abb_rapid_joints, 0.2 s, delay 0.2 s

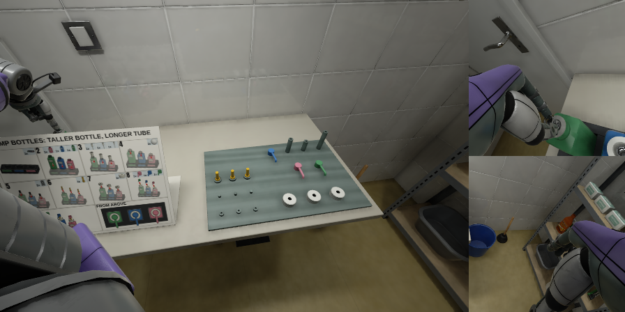R joints 97 84 -41 109 -95 89 -157, 439 -399 408, 0 0 -100, 100 0 0, 96, tips 15 -12 123, 21 106 124, 4 106 125, -13 107 122. L joints 114 110 -101 66 62 -58 57, 171 821 193, 1 0 -100, 1 -100 0, 2, tips 15 -36 124, 15 -61 125, 7 -45 63, -10 -44 55. Torso joints 467. Base. Head 37 46. Camera 134 49 556, 56 42 -72, 60 -80 0
T_ROB_R: MoveAbsJ [96.8,83.8,-40.9,109.1,-95.5,89.2,-156.9], vmax, fine, tool0;
T_ROB_R: g_MoveTo 96.0;
T_ROB_R: Set_thumb [15.0,-12.0,123.1];
T_ROB_R: Set_index [21.1,105.7,124.2];
T_ROB_R: Set_middle [4.0,106.2,125.3];
T_ROB_R: Set_ring [-12.5,106.7,121.6];
T_ROB_L: MoveAbsJ [114.4,110.3,-100.6,66.0,61.9,-58.3,57.3], vmax, fine, tool0;
T_ROB_L: g_MoveTo 2.4;
T_ROB_L: Set_thumb [15.1,-35.6,124.1];
T_ROB_L: Set_index [15.5,-60.9,125.1];
T_ROB_L: Set_middle [6.7,-44.9,63.0];
T_ROB_L: Set_ring [-9.9,-43.6,55.4];
Set_torso [467.0];
Set_base [0.0,0.0,0.0];
Set_head [37.1,45.7];

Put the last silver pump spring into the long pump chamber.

T_ROB_L: MoveAbsJ [114.3,110.0,-102.3,65.7,62.3,-56.9,58.1], vmax, fine, tool0;
T_ROB_L: g_MoveTo 0.6;
T_ROB_L: Set_thumb [16.1,-43.4,121.9];
T_ROB_L: Set_index [16.6,-53.9,122.7];
T_ROB_L: Set_ring [-9.8,-43.0,55.7];
